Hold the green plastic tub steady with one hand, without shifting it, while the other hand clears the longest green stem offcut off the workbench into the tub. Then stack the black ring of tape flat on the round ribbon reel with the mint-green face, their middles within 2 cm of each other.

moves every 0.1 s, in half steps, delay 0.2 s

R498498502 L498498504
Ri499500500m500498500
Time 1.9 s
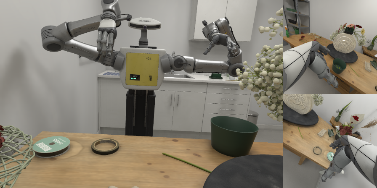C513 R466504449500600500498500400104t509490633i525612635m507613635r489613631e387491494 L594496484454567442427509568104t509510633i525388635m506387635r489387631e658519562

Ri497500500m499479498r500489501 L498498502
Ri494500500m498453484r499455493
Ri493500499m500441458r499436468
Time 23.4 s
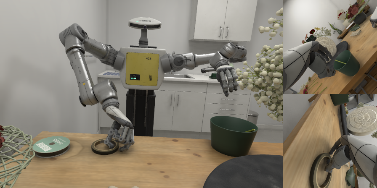C513 R481585395478583448592500462009t517533623i518569624m507547580r489544572e419488478 L595538444510584446528550582039t514477634i525421635m506422635r489421631e656498556

Rt501505500i500495500
Rt501505500i500495500
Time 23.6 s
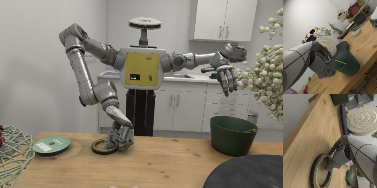C513 R481585395478583448592500462004t517536623i519565624m507547580r489544572e419488478 L595538444510584446528550582039t514477634i525421635m506422635r489421631e656498556

Rt500502499i500498499
Rt500507497i501494496m500500498r500500498
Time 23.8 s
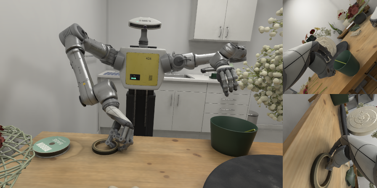C513 R481585395478583448592500462001t518538623i519564624m507547580r489544572e419488478 L595538444510584446528550582039t514477634i525421635m506422635r489421631e656498556

Rt501511495i502489494m500500496r500500497
Rt501513495i502488494r500500497
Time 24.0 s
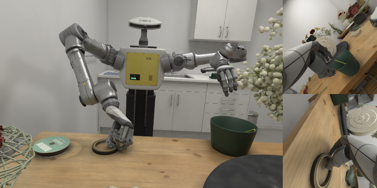C513 R481585395478583448592500462000t518539623i519563625m507547580r489544572e419488478 L595538444510584446528550582039t514477634i525421635m506422635r489421631e656498556

Rt501513495m500500496r500500497
Rt501513495m500500497r500500497
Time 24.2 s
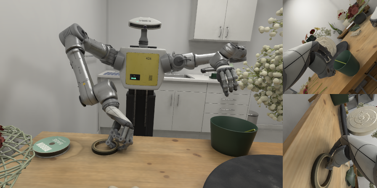C513 R481585395478583448592500462000t518539622i519562623m507547579r489544570e419488478 L595538444510584446528550582039t514477634i525421635m506422635r489421631e656498556

Rt501513495m500500497r500500497
Rt501513495m500500497r500500497
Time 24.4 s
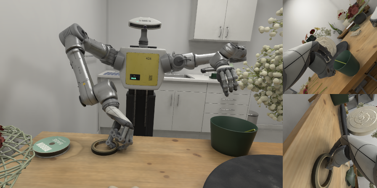C513 R481585395478583448592500462000t518539622i519561623m507547576r489544568e419488478 L595538444510584446528550582039t514477634i525421635m506422635r489421631e656498556

Rt501513495m500500497r500501497
R496494502t501513495m500500497r500501497
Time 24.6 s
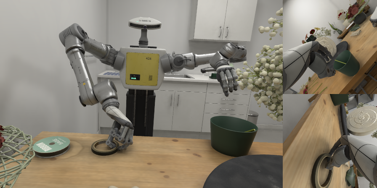C513 R481585395478583448592500462000t518539622i519561623m507547574r489544566e419488478 L595538444510584446528550582039t514477634i525421635m506422635r489421631e656498556

R494476502t501513495m500500497r500501497
R488452501t501513495m500500497
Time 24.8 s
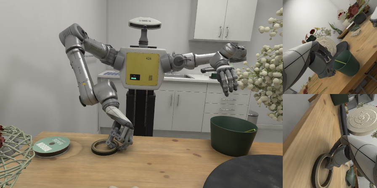C513 R481585395478583448592500462000t518539622i519561623m507547572r489544564e419488478 L595538444510584446528550582039t514477634i525421635m506422635r489421631e656498556

R472430499500502500500t501513495m500501498r500501498
R452422495500504500500t501513495m500501498
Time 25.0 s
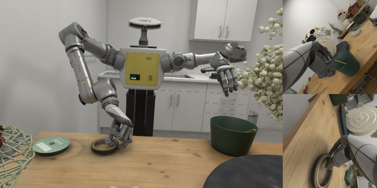C513 R480582395478583448592500462000t518539622i519561623m507547570r489545562e419487478 L595539444510584446528550582039t514477634i525421635m506422635r489421631e656498556

R428444490500508500500t501513495r500502499
R407474485502510500500t501513495
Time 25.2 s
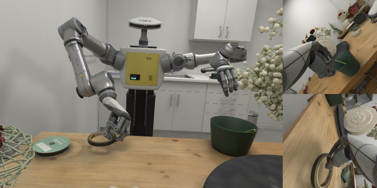C513 R477574394478583448592500461000t518539622i519561623m507548569r489545561e417482480 L595538444510584446528550582039t514477634i525421635m506422635r489421631e656498556

R397494482502512500500t501513495
R397498482500512500500t501513495
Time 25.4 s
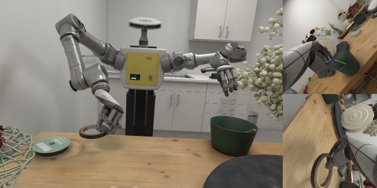C513 R466569393476583450590500457000t518539622i519561623m507548568r489547560e410477484 L595538445510584446528550582039t514477634i525421635m506422635r489421631e656498556

R401502485500512500500t501513495
R407506487500510500500t501513495
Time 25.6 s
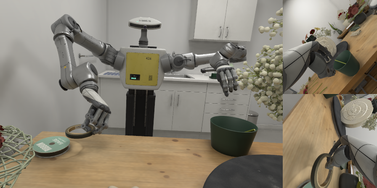C513 R455569390474583451588500453000t518540622i519561623m507548568r489547560e404479487 L595538444510584446528550582039t514477634i525421635m506422635r489421631e656498556

R424514490500508500500t501513495
R444520493t501513495
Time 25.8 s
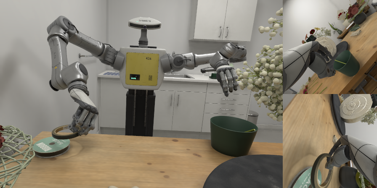C513 R447570389472583452587500450000t518540622i519561623m507548568r489547560e402480488 L595538444510584446528550582039t514477634i525421635m506422635r489421631e656498556

R462520496t501513495
R476516499t501513495
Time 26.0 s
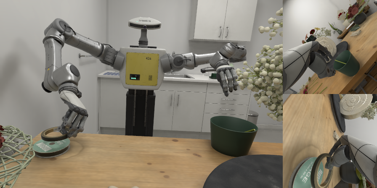C513 R440571388471583453586500448000t518540622i519561623m507548568r489547560e397482489 L595538445510584446528550582039t514477634i525421635m506422635r489421631e656498557

R488506501t501513495
Rt501513495
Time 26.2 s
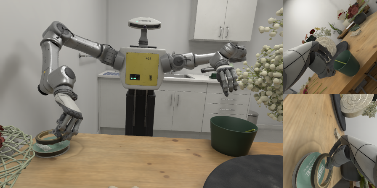C513 R436574388471583453585500448000t518540622i519561623m507548568r489547560e395486490 L595538444510584446528550582039t514477634i525421635m506422635r489421631e656498556

Rt501513495
R500498502t501513495
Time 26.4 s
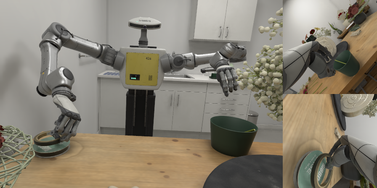C513 R435575387471583453585500448000t518540622i519561623m507548568r489547560e394487490 L595538444510584446528550582039t514477634i525421635m506422635r489421631e656498556

Rt501513495
Rt501513495i502490496
R500498502t501513495
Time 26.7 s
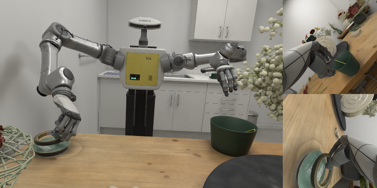C513 R435575387471583453585500448000t518540622i519561623m507548568r489547560e394487490 L595538444510584446528550582039t514477634i525421635m506422635r489421631e656498556

R502498502t501513495
Rt501513495
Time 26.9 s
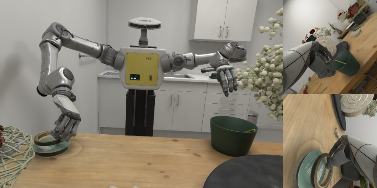C513 R435575387471583453585500448000t518540622i519562623m507548568r489547560e394487490 L595538444510584446528550582039t514477634i525421635m506422635r489421631e656498556

Rt501513495
Rt501512495
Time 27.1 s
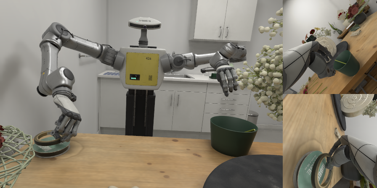C513 R436575387471583453586500448000t518540622i519562623m507548568r489547560e394487490 L595538444510584446528550582039t514477634i525421635m506422635r489421631e656498556

R498498502t501512495
R498500502t501512495
R498504502t501513495
R496510502498500500500t501513494
R494514502t501512494
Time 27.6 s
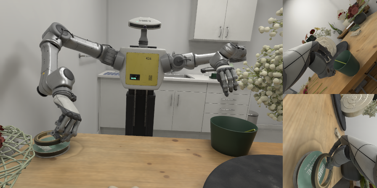C513 R436575387471583453585500448000t518540622i519562623m507548568r489547560e394488490 L595538444510584446528550582039t514477634i525421635m506422635r489421631e656498556

R494516502t501512494
R496514502t500512495
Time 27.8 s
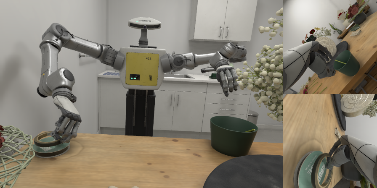C513 R435576387471583452586500448000t518540622i519562623m507548568r489547560e393489490 L595538444510584446528550582039t514477634i525421635m506422635r489421631e656498556

R496512502t500512495
R496506502498502500500t500513495
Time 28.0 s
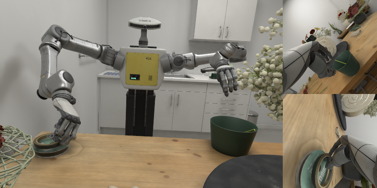C513 R435578387471583452585500448000t518540622i519562623m507548568r489547560e393490489 L595538444510584446528550582039t514477634i525421635m506422635r489421631e656498556

R498502502t500513495
Rt500513495
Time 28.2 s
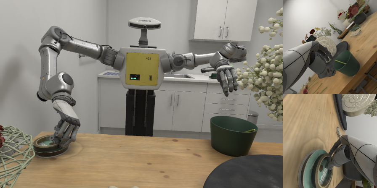C513 R434579387471583452585500448000t518540622i519562623m507548568r489547560e393492489 L595538444510584446528550582039t514477634i525421635m506422635r489421631e656498556

Rt501513495
Rt501513495
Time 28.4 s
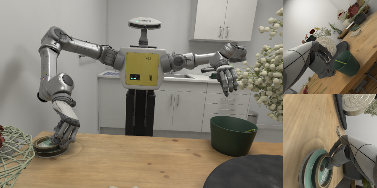C513 R434580387471583452585500447000t518540622i519562623m507548568r489547560e392492489 L595538444510584446528550582039t514477634i525421635m506422635r489421631e656498556

Rt501513495
Rt500506498i501494498
Rt500499500i500499500
Ri500501500
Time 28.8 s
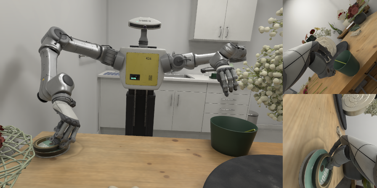C513 R434580387471583452585500447000t518540622i519562623m507548568r489547560e392492489 L595538444510584446528550582039t514477634i525421635m506422635r489421631e656498556

hold
Rt500500499i500501499
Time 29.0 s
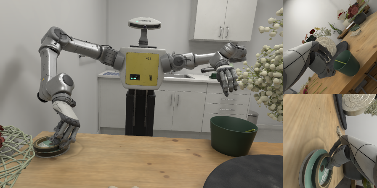C513 R434580387471583452585500447000t518539623i519562624m507548568r489547560e392492489 L595538444510584446528550582039t514477634i525421635m506422635r489421631e656498556

Rt500499500i500501500
Rt499495500i499505500m500500501
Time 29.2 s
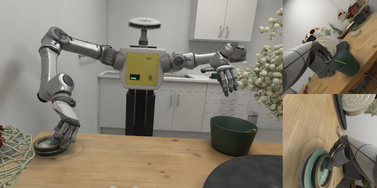C513 R434580387471583452585500447002t518538622i519564623m507548568r489547560e392492489 L595538444510584446528550582039t514477634i525421635m506422635r489421631e656498556

Rt499493500i499507500m500499506r500498505
Rt499495500i499505500
Rm499500506r500499506
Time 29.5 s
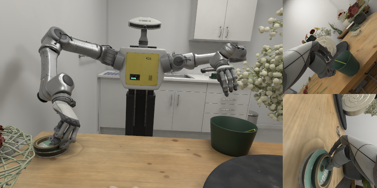C513 R434580387471583452585500447007t517534622i519568624m507548569r489546561e392492489 L595538444510584446528550582039t514477634i525421635m506422635r489421631e656498556

Rm499500507r500499506
Rr500499505
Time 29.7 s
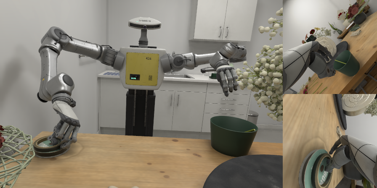C513 R434580387471583452585500447010t517532622i518570623m507547573r489545565e392492489 L595538444510584446528550582039t514477634i525421635m506422635r489421631e656498556

Rm500500502r500499504
Rm500500502r500499502
